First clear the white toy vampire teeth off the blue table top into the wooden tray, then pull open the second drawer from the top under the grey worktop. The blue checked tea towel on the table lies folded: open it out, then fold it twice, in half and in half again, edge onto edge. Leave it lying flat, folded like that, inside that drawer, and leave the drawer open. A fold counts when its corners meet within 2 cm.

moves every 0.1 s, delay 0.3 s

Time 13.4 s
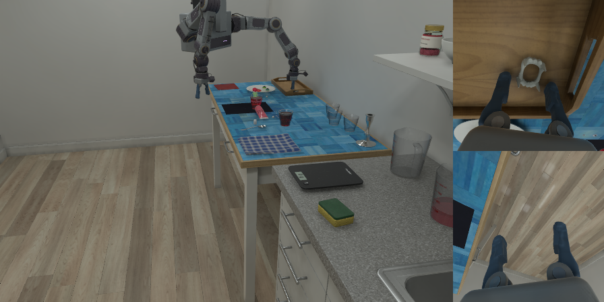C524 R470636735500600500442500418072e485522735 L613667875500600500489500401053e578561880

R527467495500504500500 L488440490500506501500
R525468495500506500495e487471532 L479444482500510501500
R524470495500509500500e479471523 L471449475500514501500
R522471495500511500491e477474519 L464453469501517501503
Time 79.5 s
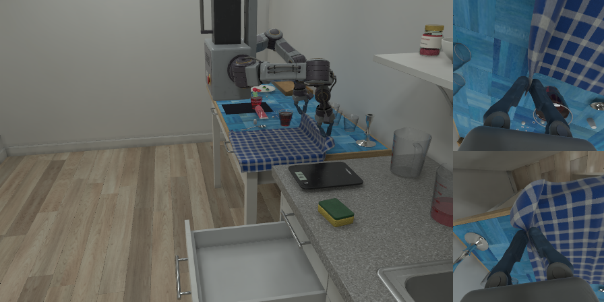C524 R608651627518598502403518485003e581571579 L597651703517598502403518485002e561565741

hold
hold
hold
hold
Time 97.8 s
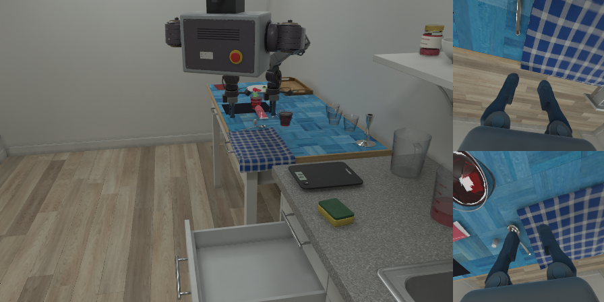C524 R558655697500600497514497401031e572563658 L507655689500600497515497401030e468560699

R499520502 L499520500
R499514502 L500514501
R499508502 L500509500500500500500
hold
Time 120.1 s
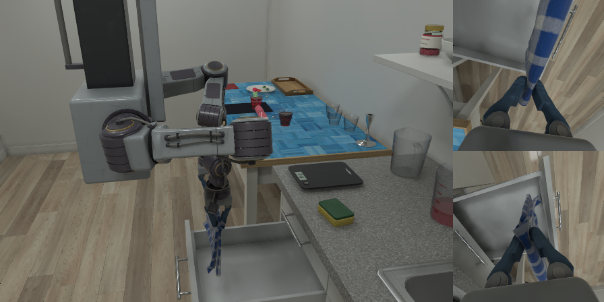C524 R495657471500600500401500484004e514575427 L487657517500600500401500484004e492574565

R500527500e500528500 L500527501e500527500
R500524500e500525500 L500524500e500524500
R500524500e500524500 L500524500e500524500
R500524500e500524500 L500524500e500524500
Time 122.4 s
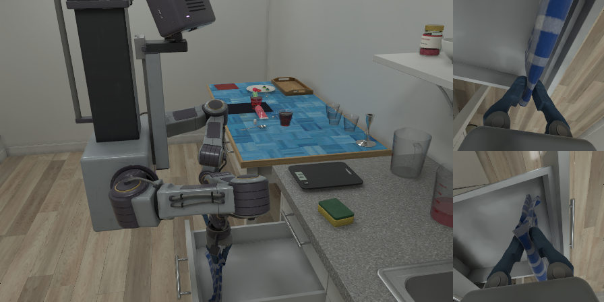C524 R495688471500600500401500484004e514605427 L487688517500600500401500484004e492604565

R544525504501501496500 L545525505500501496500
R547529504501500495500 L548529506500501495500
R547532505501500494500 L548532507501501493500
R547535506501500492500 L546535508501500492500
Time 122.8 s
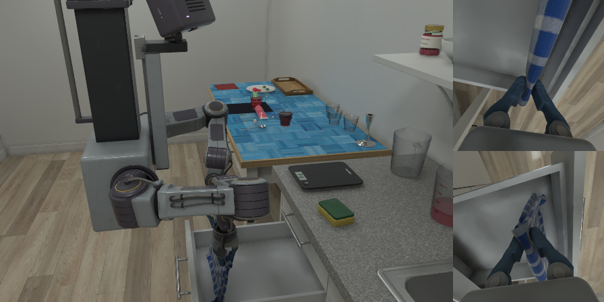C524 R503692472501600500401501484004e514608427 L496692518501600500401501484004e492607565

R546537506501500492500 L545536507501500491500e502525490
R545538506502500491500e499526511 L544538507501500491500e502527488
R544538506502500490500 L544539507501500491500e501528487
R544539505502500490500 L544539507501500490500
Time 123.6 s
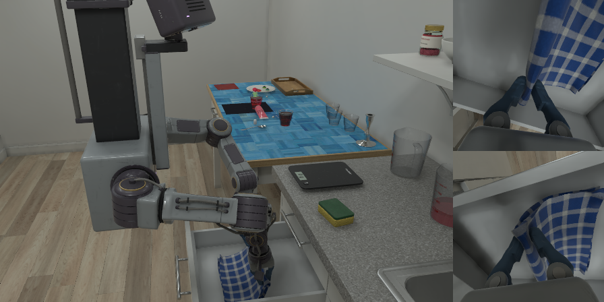C524 R533716476516599502403517485004e513623435 L525716523516599502403517484004e494623557

R517521503501500494500 L517521503501500494500
R511513502 L510514501
hold
L502502500
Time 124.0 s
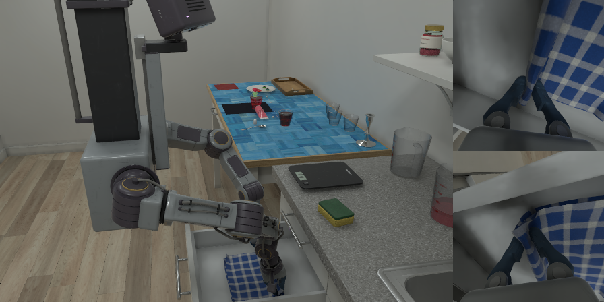C524 R543726478525597503404525485004e511630440 L535725525525597504404525485004e493630551

hold
hold
hold
hold
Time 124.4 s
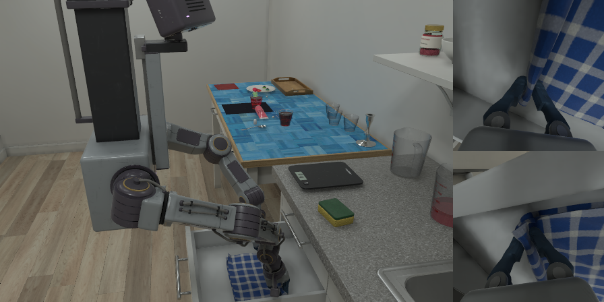C524 R545728478527596504405528485004e510632441 L537728525527596504405528485004e493631550

R502498500500500499514 L502498501500500499514
R505496501500500497522 L505496501500500497522
R510495502501500496500 L511495502501500496500
R516496502501500496500 L516495502501500496500
R523496503501500495500 L523496503501500495500
R527495504501500495507 L526495503500500495504
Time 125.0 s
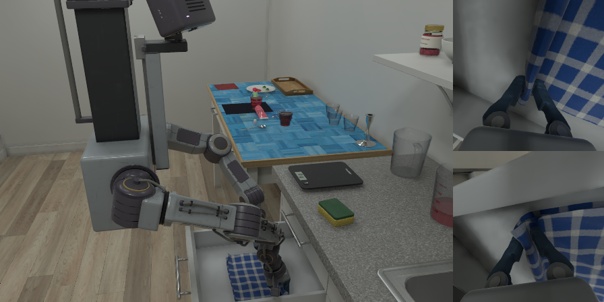C524 R546727479529595504406530485013e511631441 L538727525529596504406530485016e493631550

R520487504500500497500 L520488503500500497500
R509477501500500500504 L508479501501500500500e503488505
R492466499499500504500 L488476500503500506500
R478459497499500508504 L468480499505499511492
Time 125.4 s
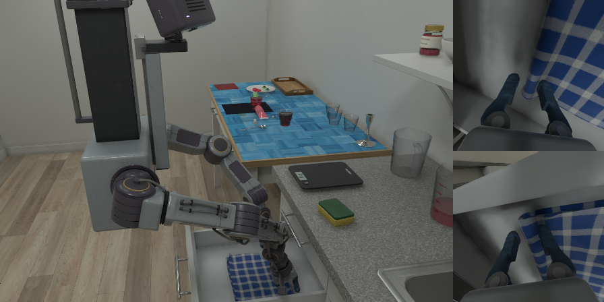C524 R553725480534594505407534486028e510631443 L546725526534594505407534485029e493631548

R466456495498500511500 L449490499508498517500
R459455494498500513504 L436500500511497521486
R456456493498500514500 L430507501513497523500
R457458493498500515500 L431511501513497522500
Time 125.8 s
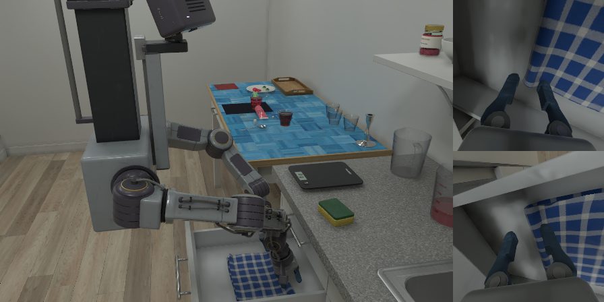C524 R548713479528596505405528485036e513621438 L538719526525596509404526486026e495625550

R465464494498500513500 L441517501511498517500e497517484
R475471496498500510503 L452522501507499512500e495521490
R483478498498500508500 L460521500e495519497
R488482498 L464517498e496514501
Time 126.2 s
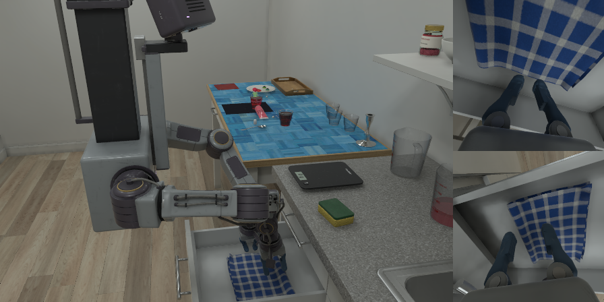C524 R535699477514599503402514485040e514611431 L517722526502598522401505485015e495627546

R491485499499500505500 L465510497501500501500e497510505
R493487499 L465505496
R494489499499500503500 L466500495
R494489499499500503500 L470494495500500500512
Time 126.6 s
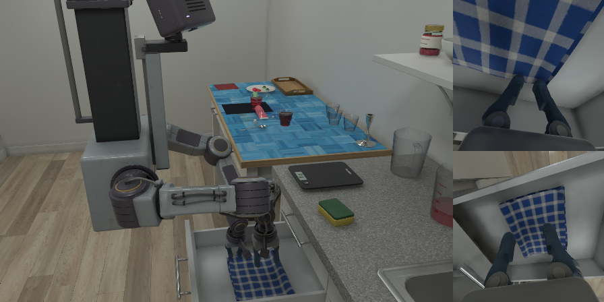C524 R530692476507600501401507484043e514606430 L505728525496597525401500484015e493632546

R494489499 L481478495
R494490499500500503500 L494460497499500501519e508468506
R496492499 L511448501496500500500
R497493499500500502500 L523444505494500500512
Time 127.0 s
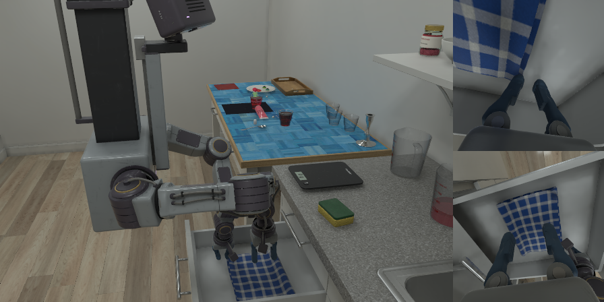C524 R528689476504600500401504484043e514604429 L494726523497597525401501484018e493632548

R498495500 L533444508491500499500
R498496500 L538444510489500499504
R498497500499500501500 L542445511487500499500
R498497500 L542446512487500499500e487465538
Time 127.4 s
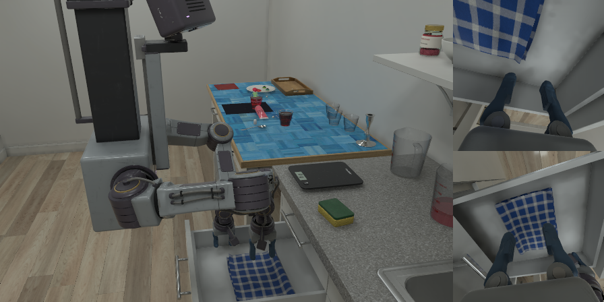C524 R527686475502600500401502484043e514603428 L500708524498598519401501485038e495617554

R499498500500500501500 L537453510488500499500
R499498500500500501500 L531461508490500499500
R499499500 L520475505493500499500
L511487502496500499503
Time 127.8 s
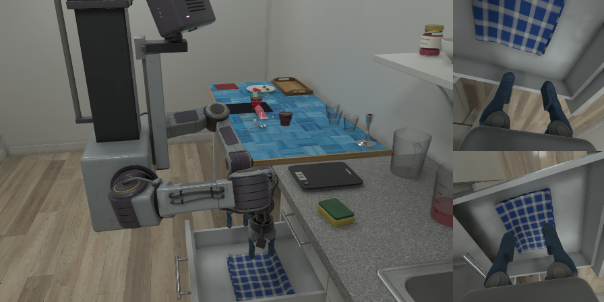C524 R526685475501600500401501484043e514602429 L513691528499600506401500484042e492605566

hold
hold
hold
hold
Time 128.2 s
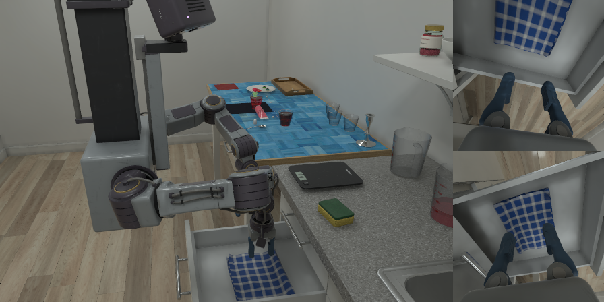C524 R526685475500600500401500484043e514602429 L518685530500600500401500484044e490601569

hold
L498507499500489500497
L496516496500477500494
L494525494500463500500
L492531492500454501491e505528497
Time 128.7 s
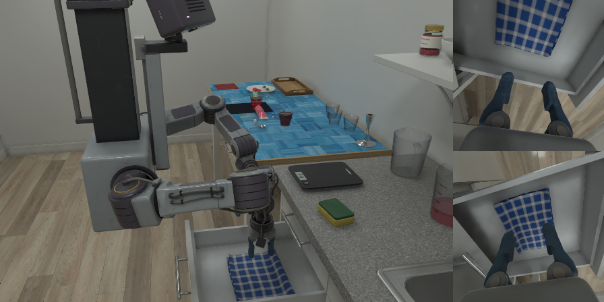C524 R526685475500600500401500484043e514602429 L518685529500600500401500484045e490602569

L492534491500449500500e504532495
L492535491500447500496e503534494
L491535491500447500500e502533493
L491535491500446500496e500533493
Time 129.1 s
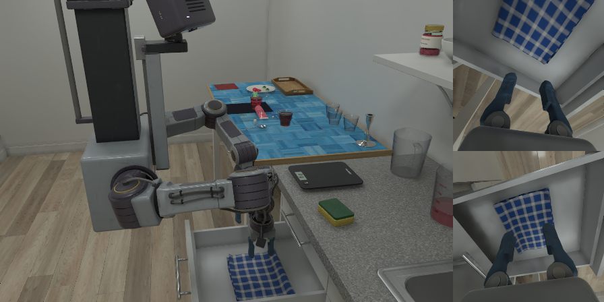C524 R526685475500600500401500484043e514602429 L516693528500600500416500446035e491610568

L491535491500446500500e498533494
L491535491500448499500
L490535492500457499500
L489533494500467499500
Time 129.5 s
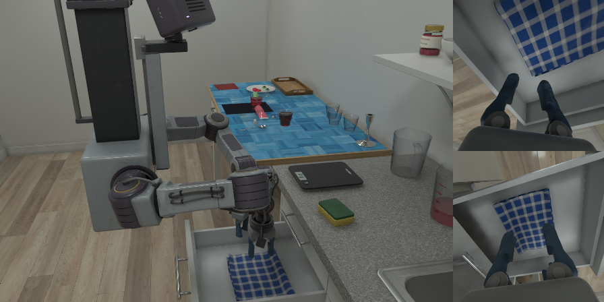C524 R526685475500600500401500484043e514602429 L513705525500600500462500407028e491621566

L488533495500479500500
L488533497500489500500
L488531497
L488528498
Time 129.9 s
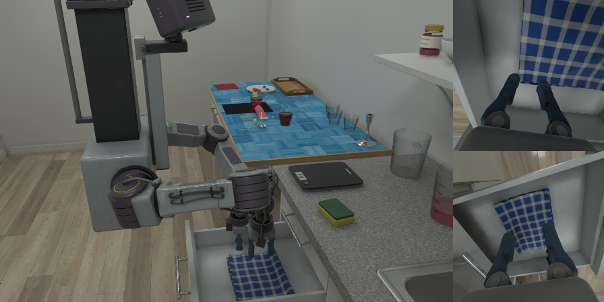C524 R526685475500600500401500484043e514602429 L510716522500600500509500400028e490630563

L489521499
L491515499
L492509499
L493505499499500500497
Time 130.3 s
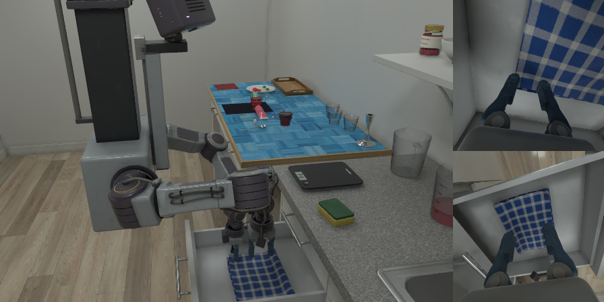C524 R526685475500600500401500484043e514602429 L506726521500600501515501401028e489636561

hold
hold
L497501500500500500496
hold
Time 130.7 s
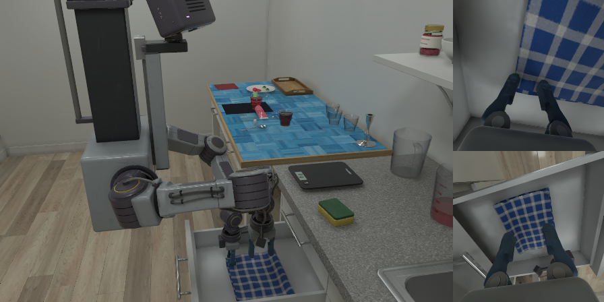C524 R526685475500600500401500484043e514602429 L504729521500600500515500401027e488637561

L499501500
hold
hold
hold
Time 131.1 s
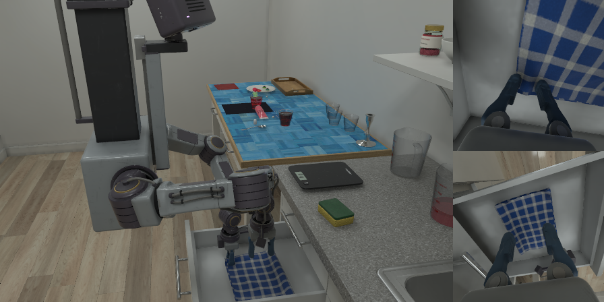C524 R526685475500600500401500484043e514602429 L503729521500600500516500401023e488637562

L499501500500500500507
hold
hold
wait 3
L500496500e499500502
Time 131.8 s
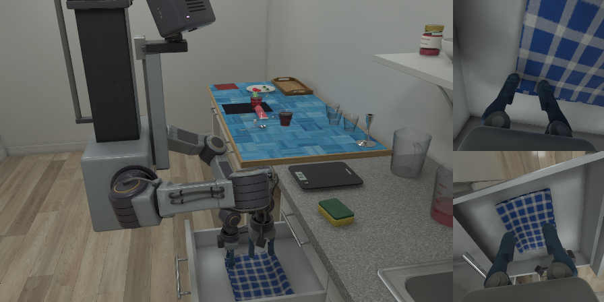C524 R526685475500600500401500484043e514602429 L503729521501600500516500401030e488637562

L500487500e500495505
L501476500e502489507
L502467501500500500503
L504458503500500500507
L506449505
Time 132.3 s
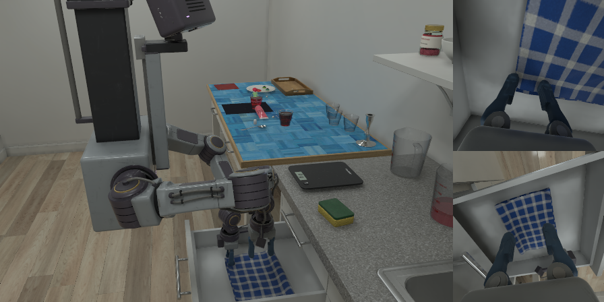C524 R526685475500600500401500484043e514602429 L503727520500600500516500401030e488636563

L508442506501500501507
L509438506e507451507
L509442506501500501503e506446504
L507451506e503448502
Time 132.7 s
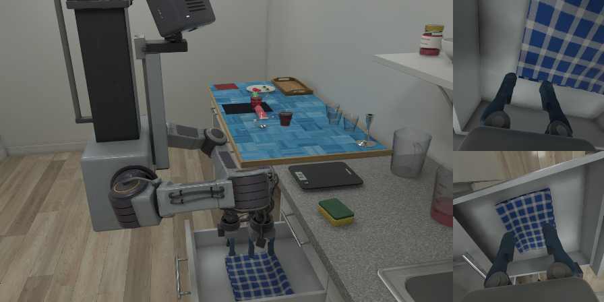C524 R526685475500600500401500484043e514602429 L504713521501600499516499401038e489626567

L504465505e501460501
Re500502500 L502479503
L501491501
hold
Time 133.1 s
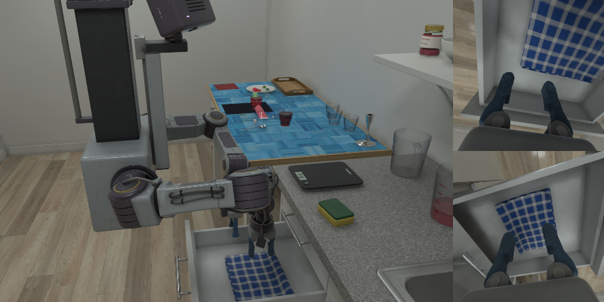C524 R526685475500600500401500484043e514602429 L507695523501600500516500401044e491610569

hold
hold
hold
hold
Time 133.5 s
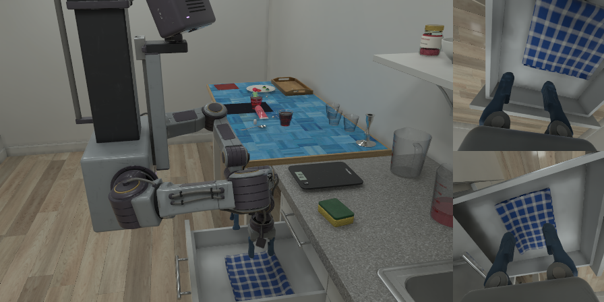C524 R526685475500600500401500484043e514602428 L507691524500600500516500401044e491608569

hold
hold
hold
hold
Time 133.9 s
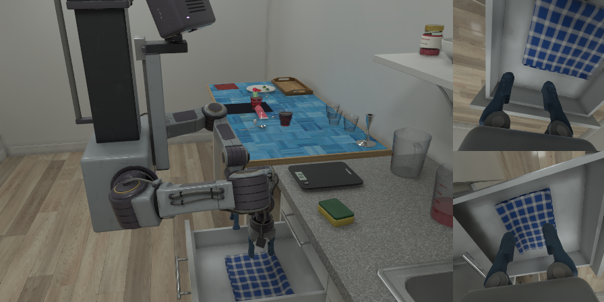C524 R526685475500600500401500484043e514602428 L507691524500600500516500401044e491608569

hold
hold
hold
hold
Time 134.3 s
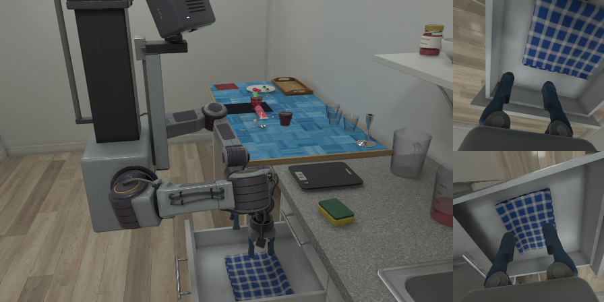C524 R526685475500600500401500484043e514602428 L507691524500600500516500401044e491608569

done
